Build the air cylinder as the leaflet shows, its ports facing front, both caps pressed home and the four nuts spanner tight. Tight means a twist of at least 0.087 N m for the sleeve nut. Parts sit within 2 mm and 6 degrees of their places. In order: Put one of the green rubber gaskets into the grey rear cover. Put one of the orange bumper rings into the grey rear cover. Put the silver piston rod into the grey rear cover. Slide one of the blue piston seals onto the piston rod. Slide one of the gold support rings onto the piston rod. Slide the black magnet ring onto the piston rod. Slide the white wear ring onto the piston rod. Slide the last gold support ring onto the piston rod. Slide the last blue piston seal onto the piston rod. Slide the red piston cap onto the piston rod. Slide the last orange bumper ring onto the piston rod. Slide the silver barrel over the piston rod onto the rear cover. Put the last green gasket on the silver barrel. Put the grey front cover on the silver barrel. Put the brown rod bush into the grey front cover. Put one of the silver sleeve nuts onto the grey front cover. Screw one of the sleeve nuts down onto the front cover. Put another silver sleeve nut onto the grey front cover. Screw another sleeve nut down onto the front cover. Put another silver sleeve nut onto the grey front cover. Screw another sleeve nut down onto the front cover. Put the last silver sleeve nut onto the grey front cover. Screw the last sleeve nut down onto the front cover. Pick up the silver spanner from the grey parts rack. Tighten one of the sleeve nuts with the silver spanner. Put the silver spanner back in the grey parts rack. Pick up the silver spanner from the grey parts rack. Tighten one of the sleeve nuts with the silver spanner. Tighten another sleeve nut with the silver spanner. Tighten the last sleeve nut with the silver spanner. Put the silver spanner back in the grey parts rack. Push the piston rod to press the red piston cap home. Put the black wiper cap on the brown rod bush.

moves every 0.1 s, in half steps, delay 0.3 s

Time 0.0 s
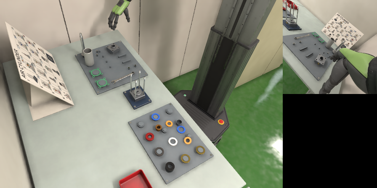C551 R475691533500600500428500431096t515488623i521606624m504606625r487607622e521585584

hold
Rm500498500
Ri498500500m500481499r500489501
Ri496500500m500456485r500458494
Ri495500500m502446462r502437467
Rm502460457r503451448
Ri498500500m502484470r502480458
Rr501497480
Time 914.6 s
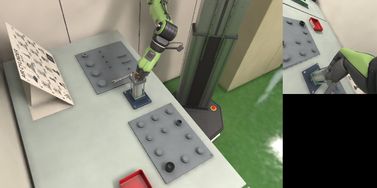C551 R508682420483597518443505418006t515531624i515562625m507544571r490541563e523637506

R503500500503472508500
R503500500503468511500
R504500501505468512500
R504500501505468512500
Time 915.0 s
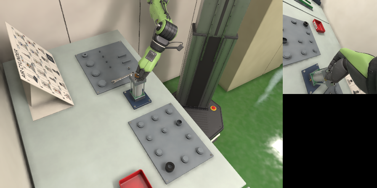C551 R508682420478596517452504413008t515531624i516563625m507544573r490540566e523636507

R504500501504468514500
R504500501502468513500
R504502501502470513500
R503502503504470514500
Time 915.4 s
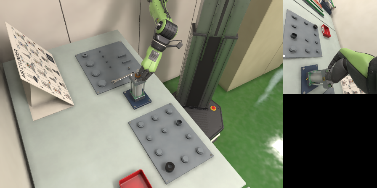C551 R508682420466593514473504404008t515530624i516563625m507544574r490540566e523635510

R504502501504470514500
R504502501504470514500
R504502501502470515500
R503500503504470517500
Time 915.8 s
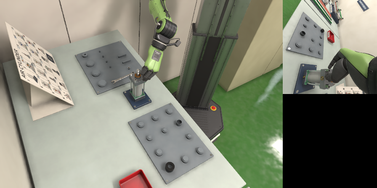C551 R508682420454589507495505400008t515530624i516563625m507544574r490540566e522634513

R503502503504470517500
R503502503502474515500t500501500i500498499
R503502503501480511500t501506499i501494498m500500499r500500499
R501502501502486507500t500501500i500499500m500500501r500500501
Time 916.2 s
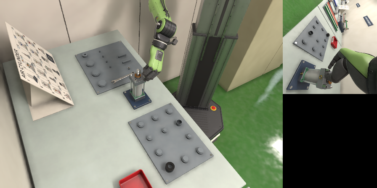C551 R508682420443582496518508402008t515530624i516563625m507544574r490540566e521632517

Rt500504499i500496499m500500499r500500499
Rt500507498i501492498m500500497r500500497
Rt501510497i502490497
Rm500500497r500500497
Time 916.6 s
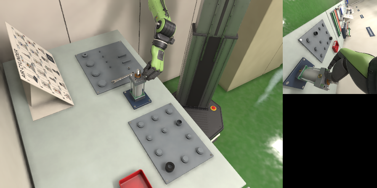C551 R508682420439578491528511405003t515533623i516560625m507544574r490540566e521631518

R501500501500500500500m500500497r500500497
R500500500500504497500i501492497m500500497
R500498500500510494500m500500497r500500497
R499498499498516490500m500500497r500501497
R499498499498524487500
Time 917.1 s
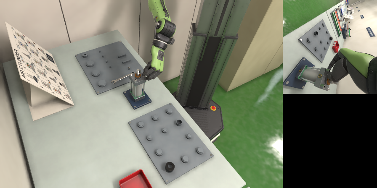C551 R508682420439579491528511405000t515535623i517558624m507544569r490540561e521631518

R499498499498528485500t501509498m500500497r500501498
R499498499498530485500
R497498497496530483500
R497498497495530485500i501491497m500501499r500501499
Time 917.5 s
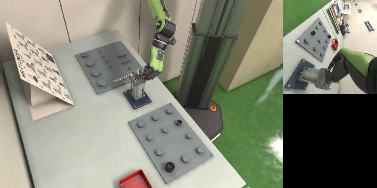C551 R508682420444583498515508401000t515535623i516558624m507544566r490541558e522632516

R497498497496530486500
R497498497496532486500
R499498499496532486500
R497498500498532487500t502509497
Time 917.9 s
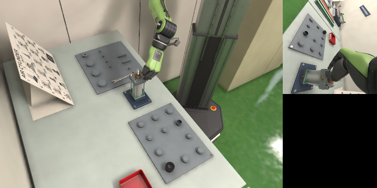C551 R508682420455589506494504400000t515536623i516557624m507544563r490542556e522634513

R497498500498532487500
R497498500497532489500
R497498500495532488500
R497498500497532489500
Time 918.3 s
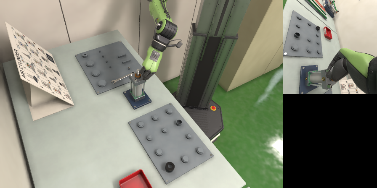C551 R508682420465593513475504403000t514536623i516557624m507545563r490543556e523635510

R497498500497528489500
R497500500497524492500
R499500501498516496500t502505499i501496499
R499498501t500501500i500500501
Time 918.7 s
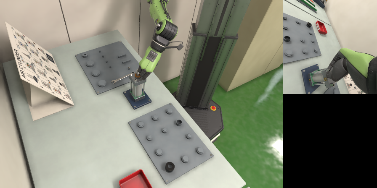C551 R508682420479596517451505413000t515536623i516557624m507545563r490543556e523636506

Rt500498500i500501500
R500500500500500500500t500498500i500501500
Rt500497500m500500501
Ri500501500
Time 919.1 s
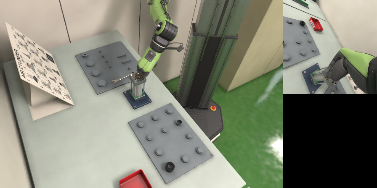C551 R508682420483597518443505418000t515536623i516558625m507545563r490543556e523637505

Rt500498500i499501500m500499504r500499504
R500500500t500497500i499503500m500499507r500499505
Rt500497501i499503501m499499507r500499505
Ri499503501m499500506r500499505
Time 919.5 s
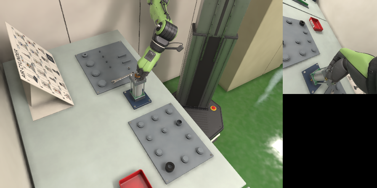C551 R508682420483597518443505418004t515533623i516559625m507545564r490543556e524637505

Rr500499505
R500500500501496501500i500501500
R503500500502488504500m500500501
R503500500502480507500
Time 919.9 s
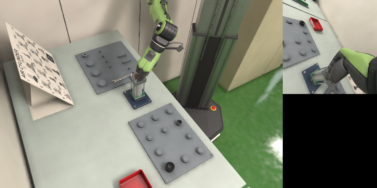C551 R508682420483597518443505418008t514530624i515563626m506543572r490541563e523637505

R503500500502474510500
R504500501503470511500
R504500501503468511500
R504500501504468514500
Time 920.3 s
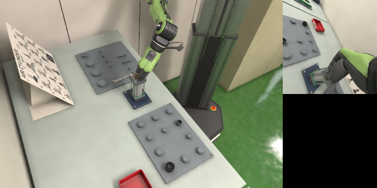C551 R508682420478596517451505413009t514530624i515564625m506544574r490541566e523636507

R504502501504468514500
R504502501504468514500
R504502501504468514500
R504502501504470514500
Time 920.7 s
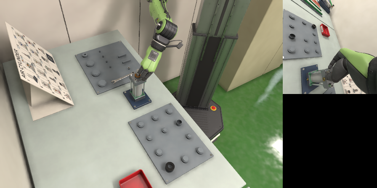C551 R508682420466593513473504404009t514530624i515564625m506544574r490541566e522635511

R504500501504470514500
R504500501502470515500
R503502503502470515500
R503502503502470515500
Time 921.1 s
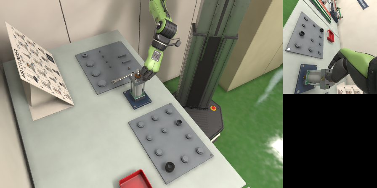C551 R508682420456589508492505400009t514530624i515564625m506544574r490541566e522634513

R503502503504470517500
R503502503502474515500t501503499i500497499
R503502503502480513500t501507498i501493498m500500499r500500499
R501502501502488507500t501502500i500498500m500500501r500500501
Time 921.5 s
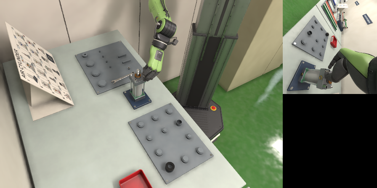C551 R508682420445584499513507401009t514530624i515564625m506544574r490541566e521632516

R501502501500494503500t500505499i500496499m500500499r500500499
Rt501508498i501493498m500500497r500500497
R500500500t500498501i500502501m500500501r500500501
Rt500498500i500501500m500500502r500500501
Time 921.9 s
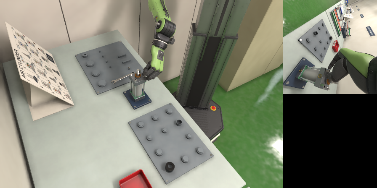C551 R508682420439579491528511405003t515534624i516560625m506543574r490540566e521631519

Rt500504499i500496499m499500500r499500500
Rt501511497i502489497m500500497r500500497
Rt501511497
R501500499500504497500m501500497r500500497
R501498499500510494500t501510497i501490497m500500497r500500497
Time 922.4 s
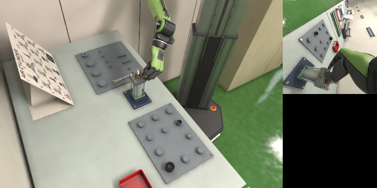C551 R508682420439579491528511405000t515536623i516558624m506544573r490541565e521631519

R500498497498518490500m500500497
R499498499498524487500t501511497m500500497r500501497
R497498497498528485500
R497498497498530485500i502490496m500500497r500501497
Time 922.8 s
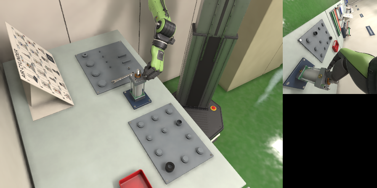C551 R508682420441580493524510403000t515537623i516557625m506544569r490541561e521632518

R497498497498530485500
R497500497496530486500m500500497r500501498
R497500497496530486500
R497498497496532486500
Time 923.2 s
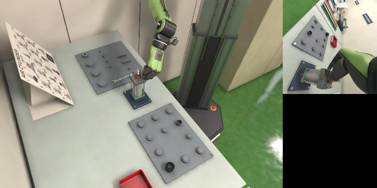C551 R508682420449586503505506400000t515537624i516557625m506544566r490542557e522633514

R497498497496532486500t502511496m500501499r500501500
R496500499496532486500
R497500500495530488500
R497498500495532488500
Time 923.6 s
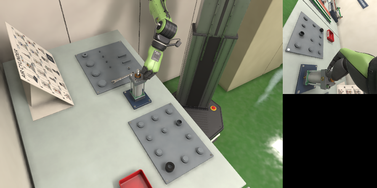C551 R508682420461591511483504402000t515537624i516557625m507544563r490543556e523635511

R496498499497532489500
R496500499497532489500
R499500499498528490500
R500500500497524492500
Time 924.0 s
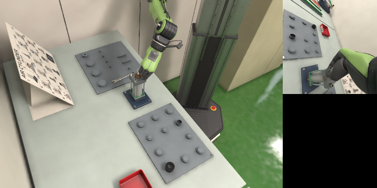C551 R508682420473595515461504408000t515537623i516557625m507545563r490543556e523636508

R500498500498516496500t501504499i501496499
Rt501500500i500501500
R500498500500502500500t501498500i500502500
R500500500t500497500i499503500
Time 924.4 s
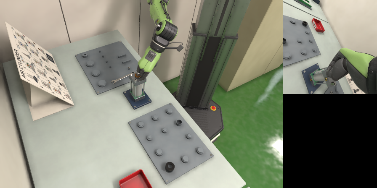C551 R508683420483597518444505417000t515540623i517554624m507545563r490543556e524637506

Rt500497500i499503500
Rt500498500
Rt500496501i499503501m500499505r500498504
Rt500495501i499504501m500498507r500499505
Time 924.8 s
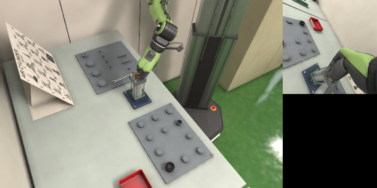C551 R508682420483597518443505418000t515537623i517557624m507545563r490543556e524637505

R501500501501496501500m500500506r500499505
R503500500502488504500t500497501i499502501m499500506r500499505
R503500500502480507500i500501501r500499504
R503500500502474510500i500501500m499500503r500499503
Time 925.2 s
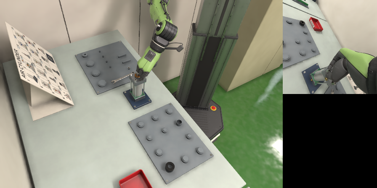C551 R508682420483597518443505418004t515533624i516561625m507543568r490542560e524637505

R503500500503470511500m500500502
R504500501505468512500r500499501
R504500501504468514500r500500501
R504502501504468514500
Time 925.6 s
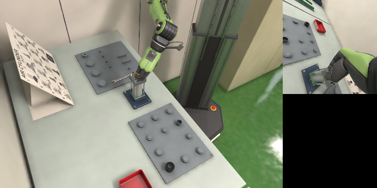C551 R508682420477596517454504411008t515530625i515563626m506543573r490541565e523636507

R504502501504468514500
R504500501504468514500
R503500503504470514500
R503502503504470514500
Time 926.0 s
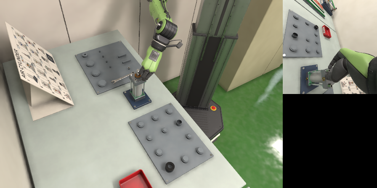C551 R508682420463592512478504403008t515530625i515563625m506543574r490540566e522635511

R504502501502470515500
R504502501502470515500
R504500501502470515500
R503502503502470515500
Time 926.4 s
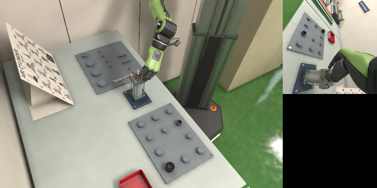C551 R508682420452587505500506400008t515530625i515563625m506543574r490540566e522633515

R503502503502474515500t500503499i500499500
R503504503503480511500t501507498i501495499m500500499r500500499
R501502501502488507500t500502500i500499500m500501500r501500500
R501500501500494503500t500505499i500496499m500500499r500500499
